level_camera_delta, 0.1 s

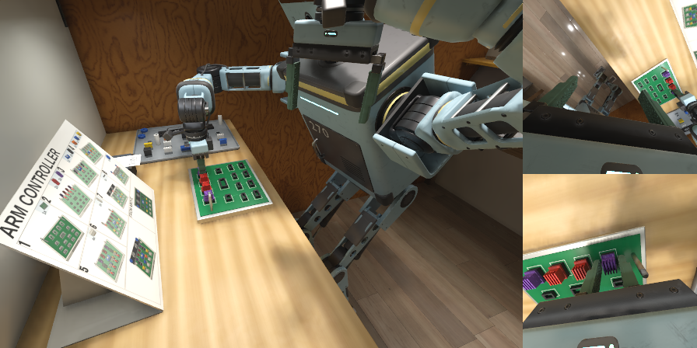R -199 451 723, 0 100 1, -33 -1 94, 31. L 105 133 405, 0 100 0, -85 0 53, 110. Base. Camera 1293, 0 54 84, 100 0 0

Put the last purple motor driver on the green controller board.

R500498500500500500500 L500500500
